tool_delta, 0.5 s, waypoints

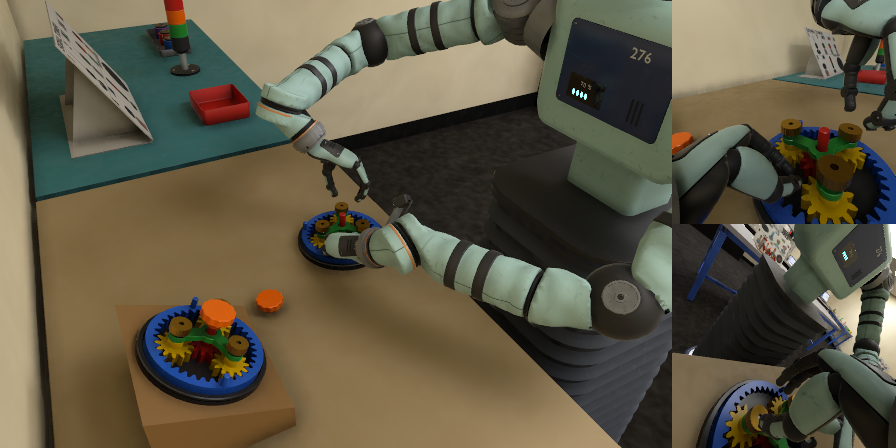R 20 537 824, 11 99 -4, 94 -12 -33, 36, tips 13 15 104, 18 64 106, 3 63 105. L 12 604 740, 3 73 69, 100 1 -5, 0, tips 15 -31 104, 13 -48 105, 5 -37 63. Base. Camera 620, 0 60 80, 100 0 0

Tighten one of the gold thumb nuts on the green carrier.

R498489526498500495501t500500500i500500500m500500500 L493501508500499500500t499500500i500500501m500500500 B500500500
